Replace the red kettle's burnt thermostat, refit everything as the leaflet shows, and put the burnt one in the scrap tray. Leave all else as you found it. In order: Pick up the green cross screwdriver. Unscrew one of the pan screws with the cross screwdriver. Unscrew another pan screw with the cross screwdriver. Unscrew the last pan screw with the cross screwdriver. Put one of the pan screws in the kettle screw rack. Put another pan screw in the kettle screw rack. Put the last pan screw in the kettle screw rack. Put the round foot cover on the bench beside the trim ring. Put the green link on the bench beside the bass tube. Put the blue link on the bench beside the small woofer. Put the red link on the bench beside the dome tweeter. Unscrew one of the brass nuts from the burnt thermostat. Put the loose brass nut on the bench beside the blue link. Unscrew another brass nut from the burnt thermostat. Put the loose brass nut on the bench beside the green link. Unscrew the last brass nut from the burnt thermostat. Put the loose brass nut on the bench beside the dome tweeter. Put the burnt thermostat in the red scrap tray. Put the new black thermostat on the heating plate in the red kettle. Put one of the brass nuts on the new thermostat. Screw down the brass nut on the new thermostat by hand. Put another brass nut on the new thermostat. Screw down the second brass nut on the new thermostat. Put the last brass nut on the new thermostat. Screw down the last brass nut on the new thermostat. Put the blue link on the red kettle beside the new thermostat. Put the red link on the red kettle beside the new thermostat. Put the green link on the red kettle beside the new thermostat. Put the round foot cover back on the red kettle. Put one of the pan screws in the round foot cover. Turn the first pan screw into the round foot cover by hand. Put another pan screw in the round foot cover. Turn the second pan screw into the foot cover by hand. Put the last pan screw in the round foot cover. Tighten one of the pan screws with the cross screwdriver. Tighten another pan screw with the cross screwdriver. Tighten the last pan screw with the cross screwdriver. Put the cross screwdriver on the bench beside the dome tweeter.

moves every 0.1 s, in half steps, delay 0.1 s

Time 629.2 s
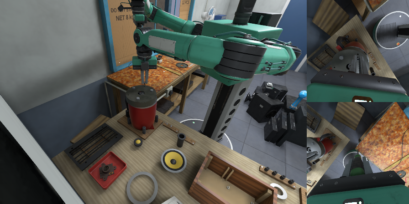C537 R486549470500600500477500597029e501522557 L497586408500600500599500511008e564528343

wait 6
L503500500
L501502502
L501504504
L501504504
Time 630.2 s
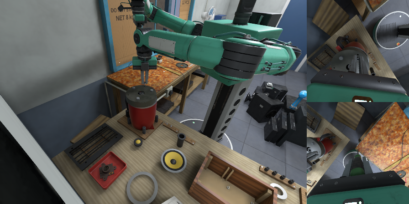C537 R486549470500600500477500597029e501522557 L497587408500600500599500511008e564528343

L501504504
L502506503
L504506502
L504506499
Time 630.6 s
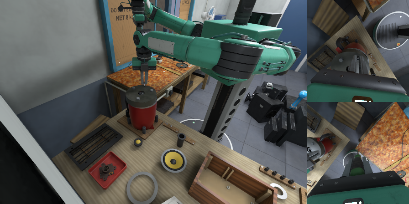C537 R486549470500600500477500597029e501522557 L497588409500600500599500511008e563529343

L502506499
L502506499
L503506500
L503506500
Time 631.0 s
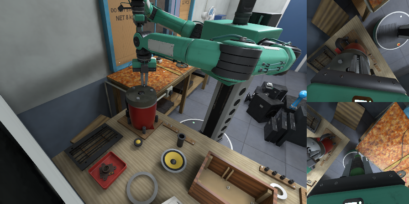C537 R486549470500600500477500597029e501522557 L497590409500600500599500511008e563530343

L503498500
hold
hold
hold
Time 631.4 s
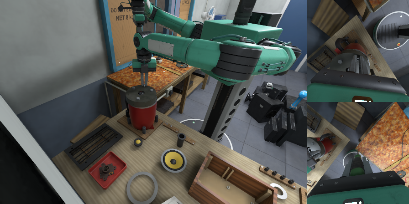C537 R485550470500600500477500597029e501522557 L497590409500600500599500511008e563530344

hold
hold
L504500499500540500500
L506500498500580500500
L507500497500596500500
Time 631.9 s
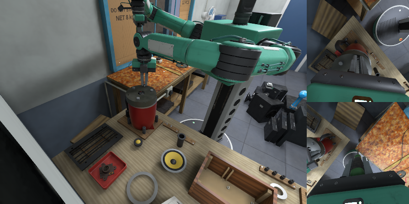C537 R486549470500600500477500597029e501522557 L497590409500600500598500481008e563531343

L507500499500596500500
L506500501500596500500
L506500501500596500500
L502500499500596500500
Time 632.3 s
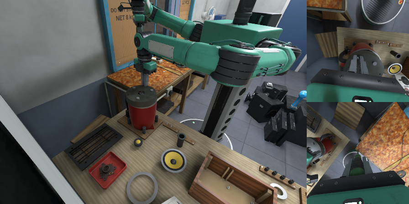C537 R486549470500600500477500597029e501522557 L498590409500600500560500420008e563533343

L500500497500590500500
L502500496501556502500
L503500498501512502500
L505500496500462500500
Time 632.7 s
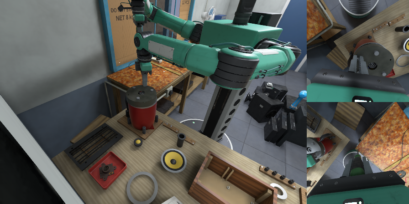C537 R486549470500600500477500597029e501522557 L497590409500600500523500403008e563534342

L504500499500422500500
L504500499500406500500
L504500502500404500500
L502500503500402500500
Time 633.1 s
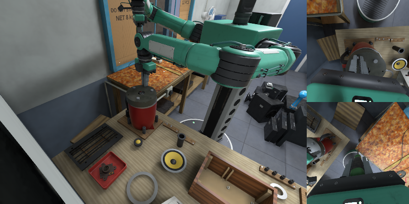C537 R486549470500600500477500597029e501522557 L498590409500600500577500436008e563533342

L500500503500402500500e496488508
L498502501500402500500
L499502498500410500500
L499502498500444500500
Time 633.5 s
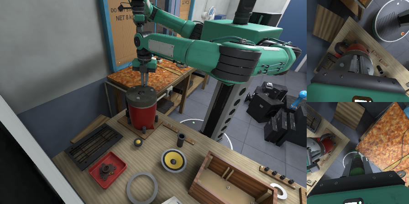C537 R486549470500600500477500597029e501522557 L497590409500600500600500503008e563530343

hold
hold
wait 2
L503506498
L503508498
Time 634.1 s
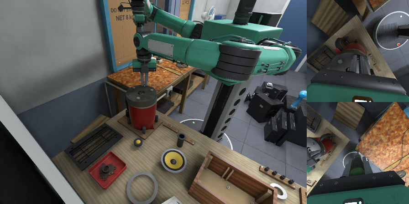C537 R486549470500600500477500597029e501522557 L497590409500600500599500511008e563530344

L502498499500500500500
hold
hold
hold
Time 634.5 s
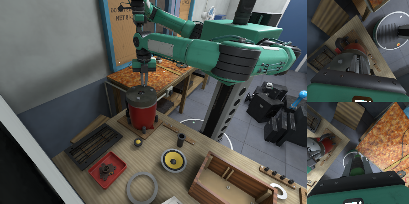C537 R486549470500600500477500597029e501522557 L497590409500600500599500511008e563530344

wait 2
L504498499500542500500
L506498501500582500500
L506498501501594502500
L504498499501596502500
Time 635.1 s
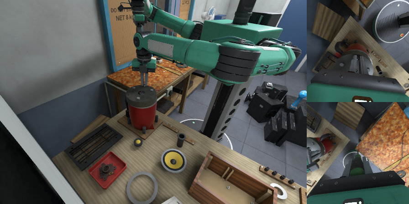C537 R486549470500600500477500597029e501522557 L497590409500600500596500472008e563532343

L503498498500596500500
L502498496500596500500
L503498495500594500500
L505498493500594500500
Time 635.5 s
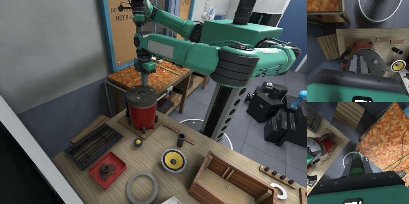C537 R486549470500600500477500597029e501522557 L497590409500600500553500415008e563534342

L506498495500596500500
L507498497500596500500
L506498501501596502500
L504496502501584502500
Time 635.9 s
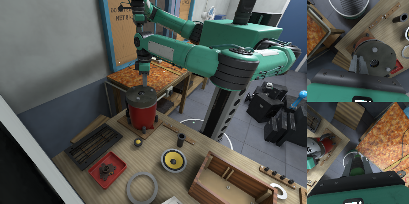C537 R486549470500600500477500597029e501522557 L498590408500600500483500402008e563536342

L501498502500514500500
L500498503500442500500
L500498503500410500500
L500498500500406500500
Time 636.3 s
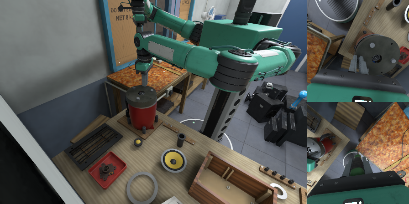C537 R486549470500600500477500597029e501522557 L497590409500600500488500401008e563536342

L500498497500406500500e500488503
L503498495500404500500
L506498498500404500500
L508500501500404500500
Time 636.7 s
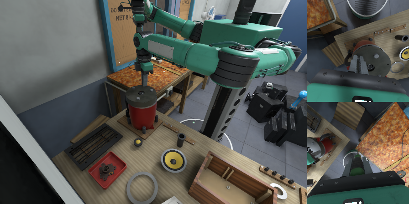C537 R486549470500600500477500597029e501522557 L497590408500600500557500418008e563533342

L505500503500404500500
L502500503500404500500
L498500501500404500500
L496500498500412500500
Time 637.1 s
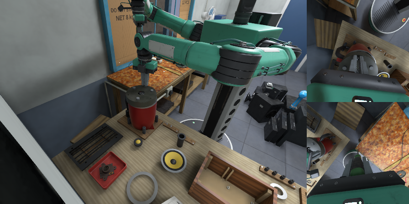C537 R486549470500600500477500597029e501522557 L498590409500600500597500477008e563531343

L498500497500444500500
L502500499500480500500
hold
hold
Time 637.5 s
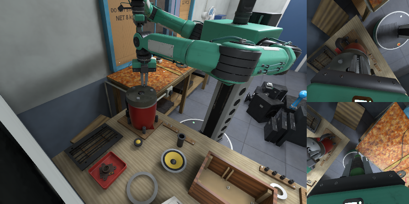C537 R486549470500600500477500597029e501522557 L497590409500600500599500511008e563530343

L503500500
L503502500
L503506500
hold
L503498500
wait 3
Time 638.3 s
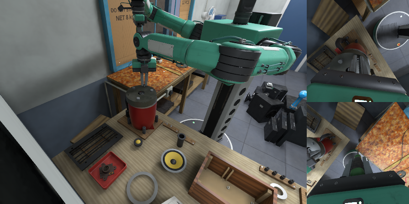C537 R486549470500600500477500597029e501522557 L497590409500600500599500511008e563531343

hold
hold
L504482499
L506466501
L504468502
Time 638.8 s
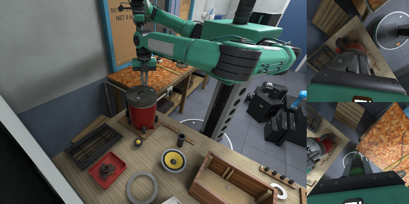C537 R486549470500600500477500597029e501522557 L497587409500600500599500511008e563529343

L503482500
L503498500
L503508500
L503508500
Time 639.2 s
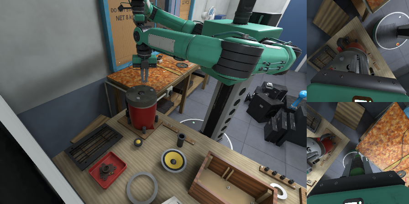C537 R486549470500600500477500597029e501522557 L497586409500600500599500511008e563528344

hold
hold
hold
L503502498
L502504496
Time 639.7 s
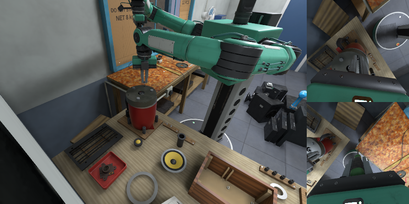C537 R486549470500600500477500597029e501522557 L497586409500600500599500511008e563529344

L502506496
L503506498
L503506498
L503506498
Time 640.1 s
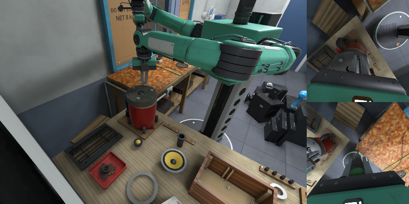C537 R486549470500600500477500597029e501522557 L497588409500600500599500511008e563530343

L503506500
L503506500
L503504500
hold
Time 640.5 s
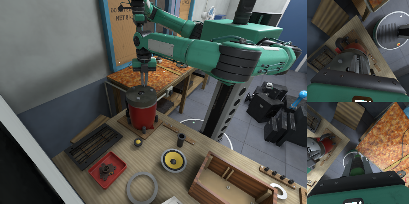C537 R486549470500600500477500597029e501522557 L497590409500600500599500511008e563530343

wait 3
L504498502
L505498503
hold
hold
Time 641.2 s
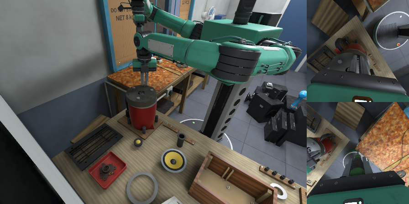C537 R486549470500600500477500597029e501522557 L497590409500600500599500511008e563530343

hold
L504498502
L505498503
hold
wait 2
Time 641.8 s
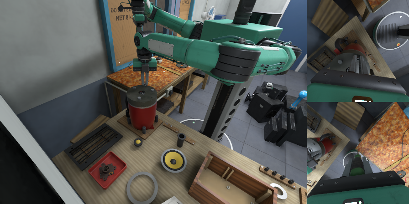C537 R486549470500600500477500597029e501522557 L497590410500600500599500511008e563530344

L503500500
L502504499
L503506498
L503498500
L503498498
